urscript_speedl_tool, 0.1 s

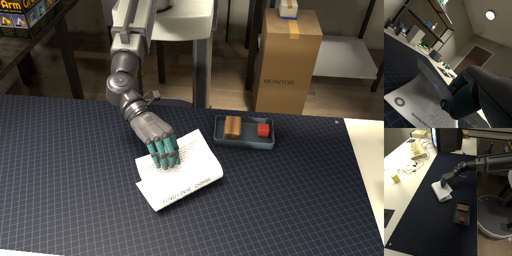R -46 662 619, 33 85 -40, 55 -52 -65, 2, tips 15 40 122, 21 59 122, 4 55 122, -12 53 120, -28 55 107. Camera 725, 0 67 75, 100 0 0

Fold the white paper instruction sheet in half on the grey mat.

speedl(in_tool([-0.001, -0.019, 0.022, 0.15, -0.01, 0.05]), a=5)
rq_move(204)
set_thumb([0.000, -0.015, 0.000])
set_index([0.000, 0.011, 0.000])
set_middle([0.000, 0.017, -0.004])
set_ring([0.005, 0.013, -0.005])
set_little([0.008, 0.027, -0.002])
